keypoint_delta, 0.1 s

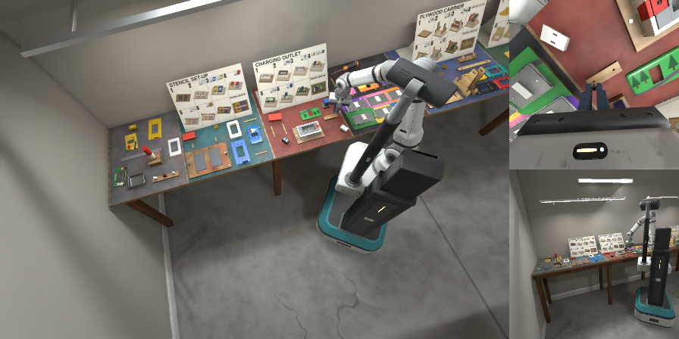R 357 1180 921, 0 100 0, -98 0 22, 8. Base. Camera 1226, -8 90 43, 100 9 0

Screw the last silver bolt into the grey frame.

R483470485492500505506500495 B500500500
